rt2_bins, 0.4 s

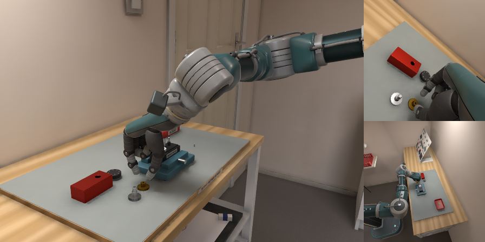R 548 122 50, 5 0 -100, 100 -5 5, 8, tips 15 30 124, 15 63 126, 6 43 74, -10 40 66, -22 39 59. Base. Camera 240 559 318, 44 -85 -30, -88 -47 2

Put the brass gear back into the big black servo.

0 128 128 113 128 128 128 233 128 128 128 128 128 128 128 128 128 128 128 128 128 128 128 128 128 128
